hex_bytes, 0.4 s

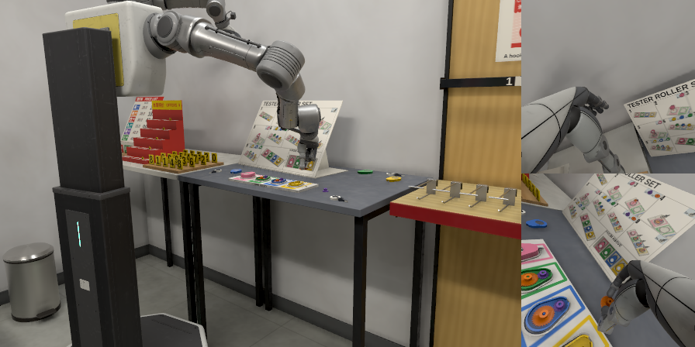R 152 288 1541, -11 99 4, 28 0 96, 9, tips 17 34 123, 18 70 124, 7 48 68, -11 47 60. L -112 -151 1962, 0 100 0, -51 0 -86, 104, tips 9 10 133, 25 -112 135, 7 -113 135, -11 -113 131. Base. Camera 1196, -1 19 98, 100 3 0

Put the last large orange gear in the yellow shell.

88F4528AC7E47F6897FFF8008008008008008008008008008008008007FE80B7FB800800800000800800800800800800800800800800800800800800800
